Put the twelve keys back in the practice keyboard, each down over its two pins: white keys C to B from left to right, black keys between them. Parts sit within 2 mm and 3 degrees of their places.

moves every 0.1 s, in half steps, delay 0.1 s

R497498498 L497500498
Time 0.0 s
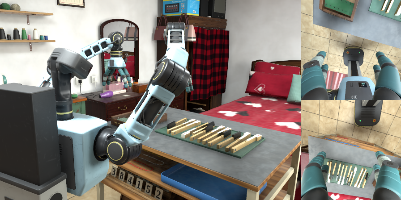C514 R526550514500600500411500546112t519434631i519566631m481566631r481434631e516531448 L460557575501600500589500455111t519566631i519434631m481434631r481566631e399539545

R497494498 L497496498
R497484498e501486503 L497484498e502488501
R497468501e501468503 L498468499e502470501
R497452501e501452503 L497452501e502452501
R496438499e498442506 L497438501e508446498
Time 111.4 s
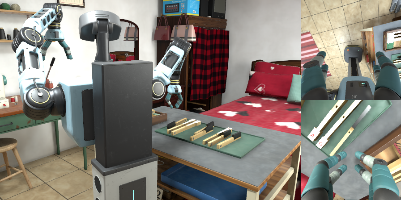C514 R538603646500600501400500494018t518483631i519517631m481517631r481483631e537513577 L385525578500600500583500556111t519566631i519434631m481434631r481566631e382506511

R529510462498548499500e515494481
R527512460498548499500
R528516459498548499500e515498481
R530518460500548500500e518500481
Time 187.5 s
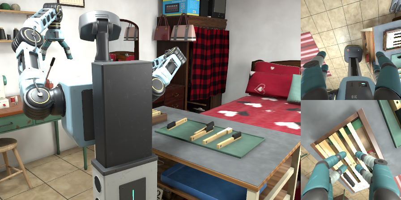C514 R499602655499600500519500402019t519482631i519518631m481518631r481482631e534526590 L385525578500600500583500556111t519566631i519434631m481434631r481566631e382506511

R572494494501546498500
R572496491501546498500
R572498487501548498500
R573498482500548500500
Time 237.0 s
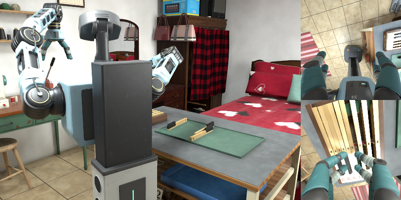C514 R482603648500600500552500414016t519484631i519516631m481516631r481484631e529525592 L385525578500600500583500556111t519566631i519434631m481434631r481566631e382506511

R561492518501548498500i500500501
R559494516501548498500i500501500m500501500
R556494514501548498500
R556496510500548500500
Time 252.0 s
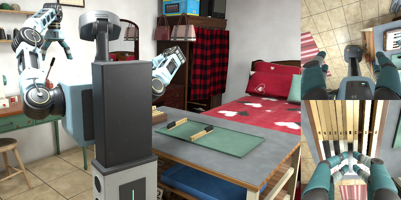C514 R476606636500600499571500430005t519489630i519510630m481510631r481489630e532525590 L385525578500600500583500556111t519566631i519434631m481434631r481566631e382506511

hold
R501502496503500499500
R501504496
R501504496504500498500
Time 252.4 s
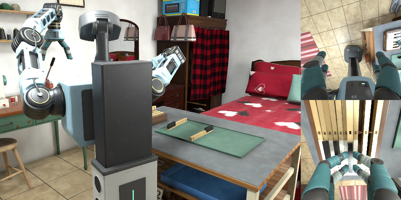C514 R477607636500600500571500430005t519489630i519510630m481510631r481489630e532525590 L385525578500600500583500556111t519566631i519434631m481434631r481566631e382506511

R501504496
R499502494
R499502494
hold
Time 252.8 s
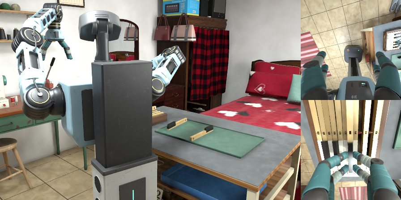C514 R477607636501600501571500430005t519489630i519510630m481510631r481489630e532525590 L385525578500600500583500556111t519566631i519434631m481434631r481566631e382506511

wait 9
R501498498
R501500498
hold
R501502498501502498500
hold
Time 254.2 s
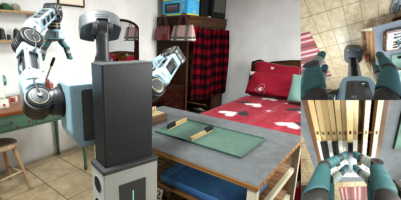C514 R477608636501600501571500430005t519489630i519510630m481510631r481489630e532525590 L385525578500600501583500556111t519566631i519434631m481434631r481566631e382506511

R499504497
R499506497
R501506498
R501506498
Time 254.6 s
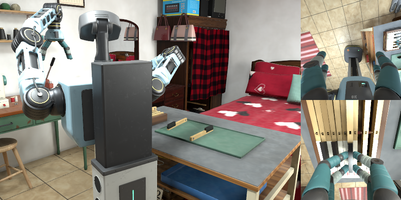C514 R477609636502600501570500429005t519489630i519510630m481510631r481489630e531525590 L385525578500600501583500556111t519566631i519434631m481434631r481566631e382506511

R501506498
R501506498
R501506498
R501506498
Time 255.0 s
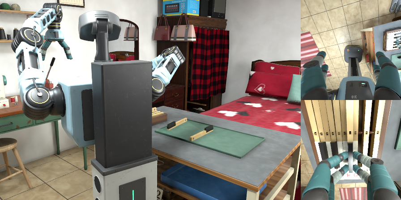C514 R477610636501600501570500429005t519489630i519510630m481510631r481489630e531525590 L385525578500600501583500556111t519566631i519434631m481434631r481566631e382506511

R501506498
R501508498
R501508498
R501508498
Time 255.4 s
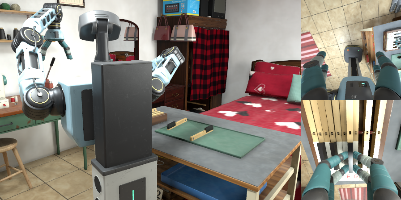C514 R477611636501600501570500429005t519489630i519510630m481510631r481489630e531526591 L385525578500600501583500556111t519566631i519434631m481434631r481566631e382506511

R500506500
R500504500
R500502500
R500502500
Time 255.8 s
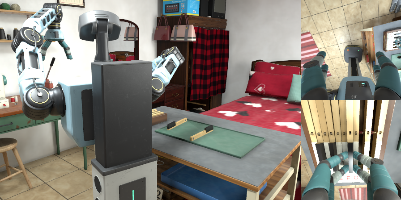C514 R477613636501600501570500429005t519489630i519510630m481510631r481489630e530526591 L385525578500600501583500556111t519566631i519434631m481434631r481566631e382506511

hold
R500502500
hold
hold
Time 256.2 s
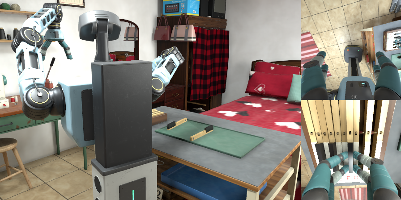C514 R477613636502600501570500429005t519489630i519510630m481510631r481489630e530526591 L385525578500600501583500556111t519566631i519434631m481434631r481566631e382506511

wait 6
R499500497
hold
hold
R501498496
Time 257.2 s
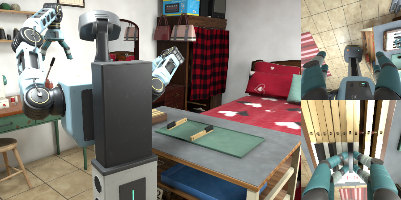C514 R477613636502600501570500429005t519489630i519510630m481510631r481489630e530526591 L385525578500600500583500556111t519566631i519434631m481434631r481566631e382506511

hold
R499500494
hold
hold
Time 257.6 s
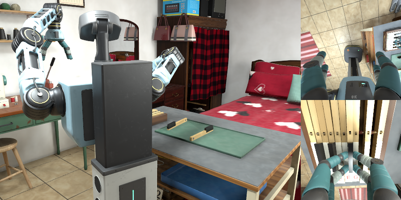C514 R477613636501600501570500429005t519489630i519510630m481510631r481489630e530526591 L385525578500600500583500556111t519566631i519434631m481434631r481566631e382506511

hold
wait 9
Rt500505498i500491496m500491496r500509496
Rt500501500i500501500m500499500r500499500
Rt500498500i500502500m500502500r500498500
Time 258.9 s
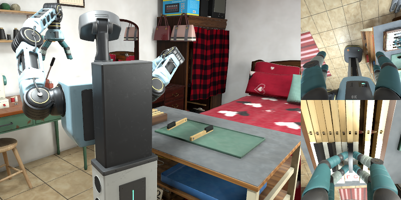C514 R477613635502600501570500429005t519489630i519510630m481510631r481489630e530526591 L385525578500600501583500556111t519566631i519434631m481434631r481566631e382506511

Ri500502500
hold
hold
hold
R501498498499500502500
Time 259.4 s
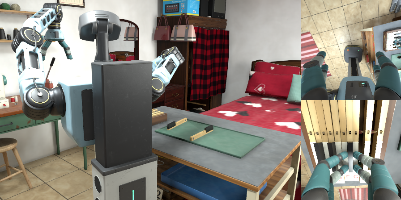C514 R477613635502600501570500429009t519486630i519512630m481513631r481487630e530526591 L385525578500600501583500556111t519566631i519434631m481434631r481566631e382506511

R501496498t500498500i500503500m500502500r500498500
R501492498
R498488499t500497500r500499500
R498482496t500499500i500501500
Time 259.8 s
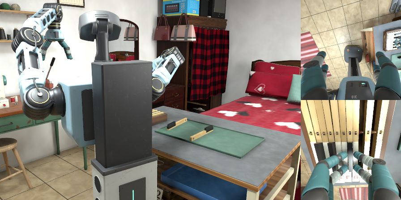C514 R477613635501600501570500429014t519484630i519514630m481514631r481485630e531526591 L385525578500600500583500556111t519566631i519434631m481434631r481566631e382506511

R498478496t500501500
R498476496499500502500t500501500i500501500m500502500r500499500
R499478497t500500501i500502500
R501482498t500499501m500502500r500498501
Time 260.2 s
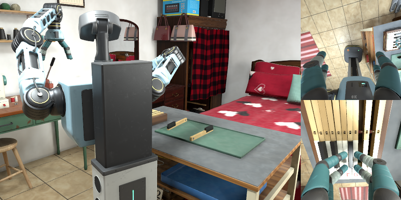C514 R476610635500600500570500429014t519485630i519515630m481515631r481485630e531525590 L385525578500600500583500556111t519566631i519434631m481434631r481566631e382506511

hold
Rt500499500
Ri500501501
hold
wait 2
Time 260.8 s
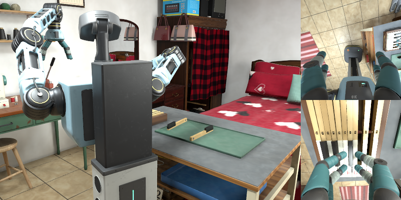C514 R477608635500600500570500429018t519483631i519517631m481517631r481483631e532525590 L385525578500600501583500556111t519566631i519434631m481434631r481566631e382506511

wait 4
R506490499500502500500
R512482501500506500500
R524474504500512500500
R533474508500518500500
R544476511500526500500
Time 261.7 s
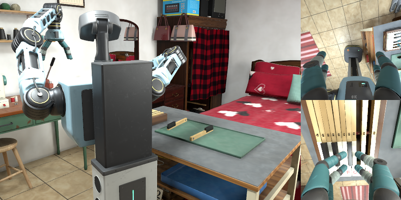C514 R479606636500600500567500426018t519483631i519517631m481517631r481483631e534525588 L385525578500600500583500556111t519566631i519434631m481434631r481566631e382506511

R550482512500532500500
R556488514500538500500
R559492514501542498500t500501500i500498499m500499500r500502499
R560496512501546498500i500499500r500501500e528514488
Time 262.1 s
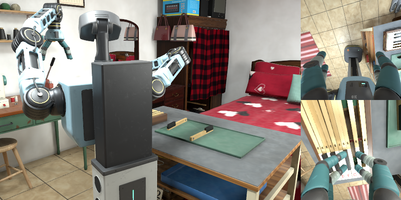C514 R486603638499600500555500417018t519483631i519517631m481517631r481483631e538526586 L385525578500600500583500556111t519566631i519434631m481434631r481566631e382506511

R556496510501548498500
R556496507500548500500
R556494507498546499500
R554494506499546497500
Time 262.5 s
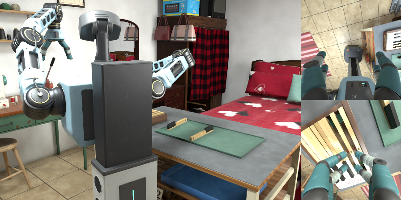C514 R497602641499600500528500404016t519484631i519517631m481516631r481484631e545528583 L385525578500600500583500556111t519566631i519434631m481434631r481566631e382506511

R554496503499546497500
R553496500501546498500
R554496499501546498500
R556498497500546500500
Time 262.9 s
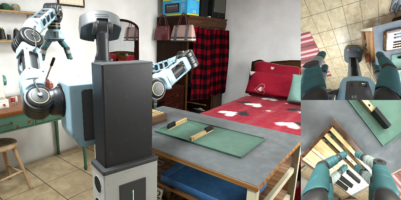C514 R506602642500600500502500400016t519484631i519517631m481516631r481484631e548529580 L385525578500600500583500556111t519566631i519434631m481434631r481566631e382506511

R558498494500548500500
R561498493500548500500
R562496492501546498500
R559496492499546497500
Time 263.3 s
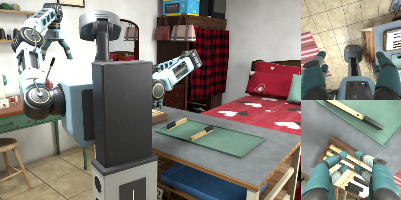C514 R515602642499600500475500403016t519484631i519517631m481516631r481484631e552528575 L385525578500600500583500556111t519566631i519434631m481434631r481566631e382506511

R557496491499546497500
R557498491498546499500
R558498489500546500500
R557496488500546500500
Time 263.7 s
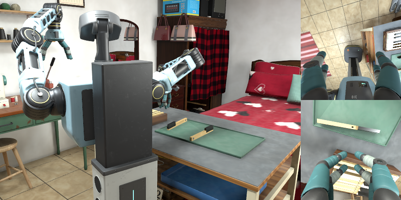C514 R525602641500600500451500413016t519484631i519517631m481516631r481484631e553525572 L385525578500600500583500556111t519566631i519434631m481434631r481566631e382506511

R556496485501548498500
R556496483501548498500
R557496481500546500500
R558496479500546500500
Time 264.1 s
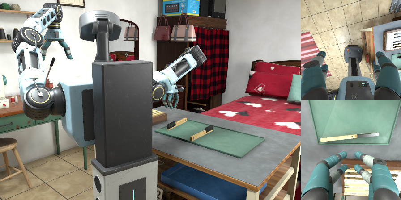C514 R535602639500600501429500430016t519484631i519517631m481516631r481484631e554522567 L385525578500600500583500556111t519566631i519434631m481434631r481566631e382506511

R559498478498546499500
R557498474498546499500
R555498473500546500500
R553498469500546500500
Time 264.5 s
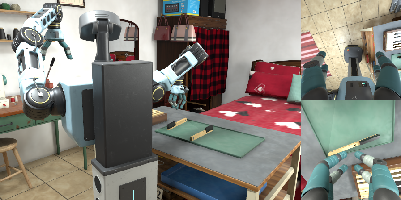C514 R544601635499600501413500451016t519484631i519517631m481516631r481484631e554519563 L385525578500600500583500556111t519566631i519434631m481434631r481566631e382506511

R552500468501548498500
R550502466499548497500
R550502466498548499500
R547504467500546500500
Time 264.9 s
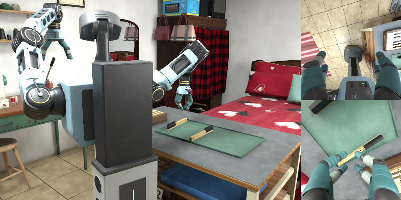C514 R552602631500600501404500472016t519484631i519517631m481516631r481484631e554517560 L385525578500600500583500556111t519566631i519434631m481434631r481566631e382506511

R545508466500546500500
R547510464500546500500
R548510462500546500500
R551510462500546500500
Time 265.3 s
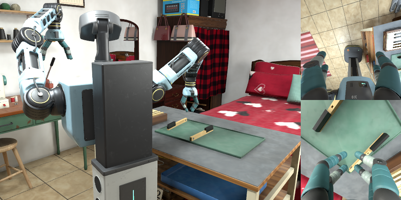C514 R560603626500600501400500499016t519484631i519517631m481516631r481484631e554515557 L385525578500600500583500556111t519566631i519434631m481434631r481566631e382506511

R552510460500546500500
R554512457498546499500
R553516454498546499500
R555518453498546499500
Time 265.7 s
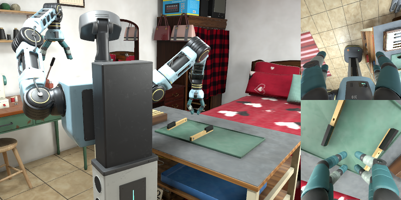C514 R569606619500600501404500528016t519484631i519517631m481516631r481484631e554513553 L385525578500600500583500556111t519566631i519434631m481434631r481566631e382506511

R553522451501546498500
R550524452501544498500e507502486
R545526453501540498500
R538530456500534500500
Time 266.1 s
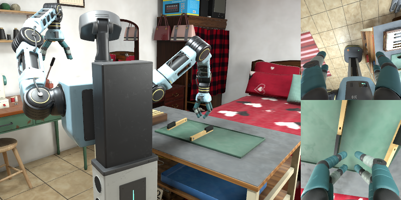C514 R578609612500600501415500552016t519484631i519517631m481516631r481484631e555513551 L385525578500600500583500556111t519566631i519434631m481434631r481566631e382506511

R533532459500530500500
R525530467500524500500
R518524474498518499500
R510514482
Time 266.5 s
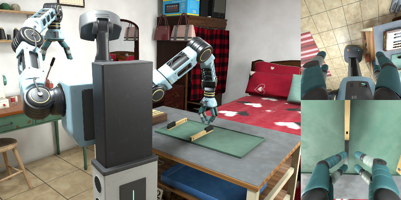C514 R583614606500600501424499565016t519484631i519517631m481516631r481484631e556514550 L385525578500600500583500556111t519566631i519434631m481434631r481566631e382506511

hold
hold
hold
hold
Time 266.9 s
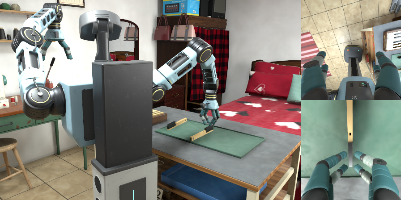C514 R584616604501600500426500568016t519484631i519517631m481516631r481484631e556514551 L385525578500600501583500556111t519566631i519434631m481434631r481566631e382506511

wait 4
R501500498
R503504499
R504510498
R504516498
R502518497
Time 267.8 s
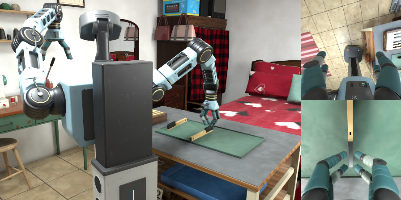C514 R585617604500600500426500568016t519484631i519517631m481516631r481484631e556515551 L385525578500600501583500556111t519566631i519434631m481434631r481566631e382506511

R501520498
R498520499
R498520499
R498516499
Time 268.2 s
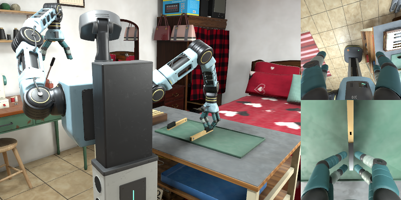C514 R585621605500600500426500568016t519484631i519517631m481516631r481484631e557517552 L385525578500600501583500556111t519566631i519434631m481434631r481566631e382506511

R499510497
R499504497
hold
hold
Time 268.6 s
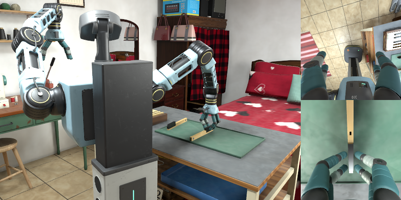C514 R585623605501600500426500568016t519484631i519517631m481516631r481484631e557518553 L385525578500600501583500556111t519566631i519434631m481434631r481566631e382506511

Rt500505500i500494500m500496500r500505500
hold
Rt500505500i500494500m500495500r500505500
Rt500499500i500499500m500495500r500506500
Rt500503498i500494497m500495498r500505497
Rt500508496i500486494m500489495r500512494
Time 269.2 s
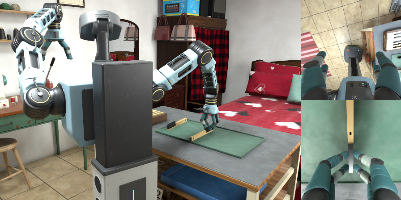C514 R585623605501600500426500568009t519487631i519512632m481512632r481488632e557518553 L385525578500600501583500556111t519566631i519434631m481434631r481566631e382506511

Rt500513494i500480490m500482491r500519490
Rm500482491
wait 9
R499496497
R501490498
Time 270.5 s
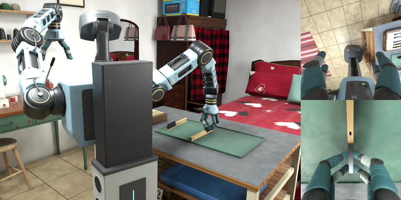C514 R585623605501600500427500568005t519489630i519511631m481511631r481489631e557518553 L385525578500600501583500556111t519566631i519434631m481434631r481566631e382506511

R501486498
R500482500
R498478499
R498474499
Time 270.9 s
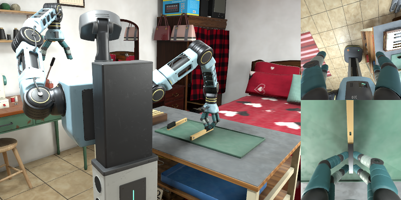C514 R585621605501600500426500568005t519489630i519511631m481511631r481489631e557517553 L385525578500600500583500556111t519566631i519434631m481434631r481566631e382506511

R499470497
R498468496
R498466496500498500500
R492458504502494501500
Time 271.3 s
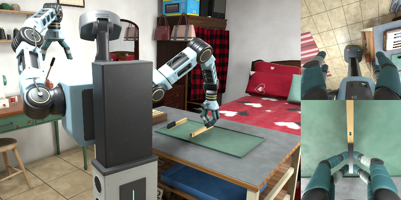C514 R585616605501600500426500568005t519489630i519511631m481511631r481489631e555514551 L385525578500600500583500556111t519566631i519434631m481434631r481566631e382506511

R486452513500488500500
R475450522500480500500e494490491
R467454531499470502500
R459460535499462502500
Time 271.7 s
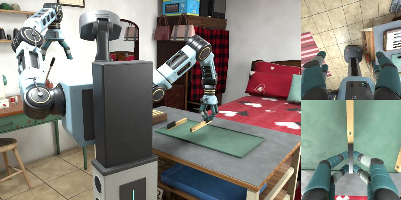C514 R582609607501600501422500562005t519489630i519511631m481511631r481489631e554512550 L385525578500600501583500556111t519566631i519434631m481434631r481566631e382506511

R457468538500456500500
R452476538500454500500
R449480538500452500500
R451480536500452500500
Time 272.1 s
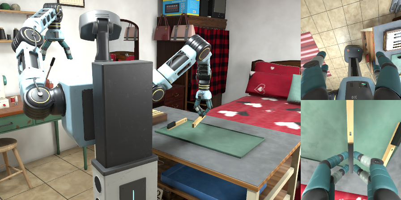C514 R575604614501600500409501541005t519489630i519511631m481511631r481489631e554512550 L385525578500600500583500556111t519566631i519434631m481434631r481566631e382506511

R452480535502452501500
R451484532501452503500t500510496m500482491
R452486530501452503500
R454490529500452500500
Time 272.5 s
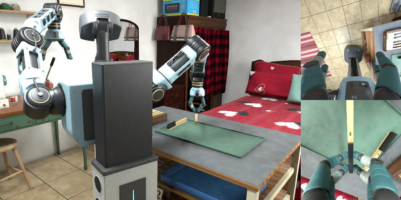C514 R566601621500600501401500511005t519489630i519511631m481511630r481489631e554513553 L385525578500600501583500556111t519566631i519434631m481434631r481566631e382506511

R455492530500452500500
R455494527500452500500
R455494527500452500500
R453494526500452500500
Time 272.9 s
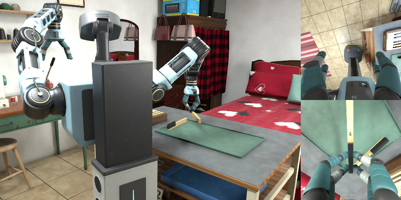C514 R559600626500600500401500483005t519489630i519511631m481511630r481489631e554514555 L385525578500600501583500556111t519566631i519434631m481434631r481566631e382506511

R452494523500452500500
R452494523502452501500
R450496524502452501500
R448496522502452501500
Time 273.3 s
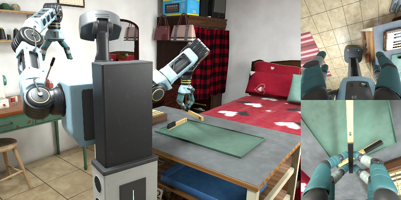C514 R552600630500600501408500460005t519489630i519511631m481511630r481489631e554516558 L385525578500600501583500556111t519566631i519434631m481434631r481566631e382506511

R444498522500452500500e505524525
R441500518500452500500
R439502514500452500500
R440502510500452500500
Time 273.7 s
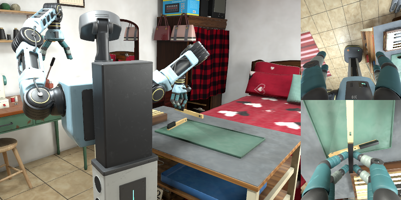C514 R543600634500600500423500437005t519489630i519511631m481511630r481489631e555519561 L385525578500600501583500556111t519566631i519434631m481434631r481566631e382506511

R438500508500452500500
R438500506500452500500
R439498507502452501500
R439498507502452501500
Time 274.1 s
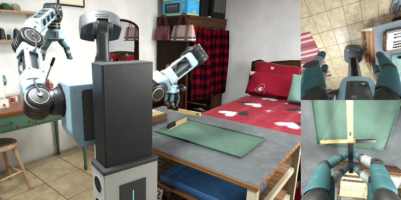C514 R533600635500600500443500418005t519489630i519511631m481511630r481489631e555522565 L385525578500600501583500556111t519566631i519434631m481434631r481566631e382506511

R441496505500452500500
R439496504500452500500
R440496502500452500500
R440498502499452502500
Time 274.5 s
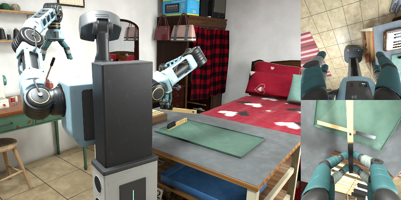C514 R522600637500600500471500404005t519489630i519511631m481511630r481489631e554525570 L385525578500600501583500556111t519566631i519434631m481434631r481566631e382506511

R440500502500452500500
R441500501500454500500
R442500499502454501500
R443498497502452501500
